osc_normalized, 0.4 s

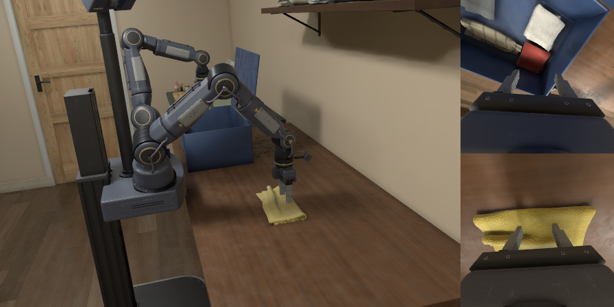R 525 -247 43, 0 0 -100, 0 -100 0, 62. L 348 331 287, 0 0 -100, 34 -94 0, 75. Base. Camera 73 -1558 711, 18 93 -33, 97 -22 -8

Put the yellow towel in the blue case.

[-0.087, -0.002, -0.104, 0.000, 0.000, 0.000, -0.25, 0.000, 0.000, 0.000, 0.000, 0.000, 0.000, -0.36, 0.000, 0.000, 0.000]
